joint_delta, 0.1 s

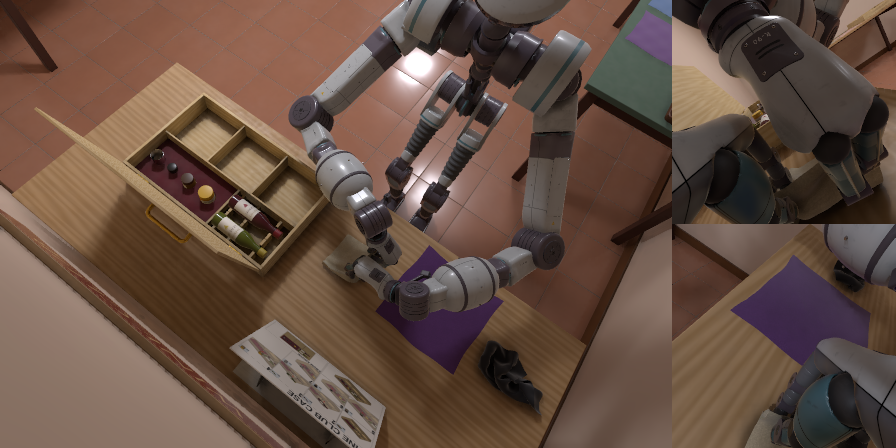R joints 77 20 -63 98 65 -88 -24, 633 66 877, 0 -32 -95, 1 95 -32, 0, tips 22 46 154, 29 66 155, 6 63 156. L joints 67 34 -45 85 101 -69 -64, 725 60 879, 0 -33 -94, 1 94 -33, 0, tips 22 -45 153, 30 -65 154, 6 -62 155. Torso joints 480. Base. Camera 1156 166 2197, -36 -18 -91, -59 80 8

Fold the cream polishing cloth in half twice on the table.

R509474479477482486511500t501520493i500489496m500493497 L481504519485526497462500t501485495i499508497m500506497 B500500500
